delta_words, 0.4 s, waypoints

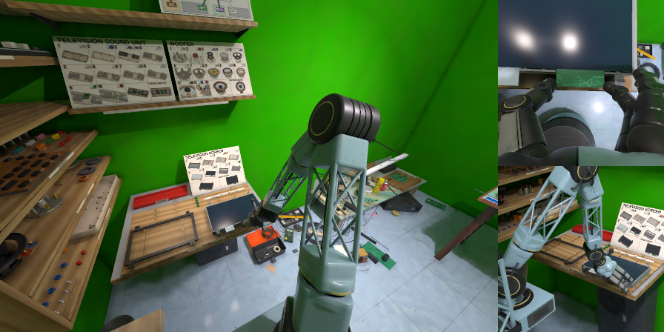R 28 787 642, -19 85 50, 92 -2 39, 85, tips 0 -56 176, 30 99 174, 0 52 178, -30 102 173. Base. Camera 838, 0 54 84, 100 0 0

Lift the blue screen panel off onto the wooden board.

R right 3 up 5 near 8 tipaway 0 close 15t500510499i500495502m500485499r500495502 B500500500
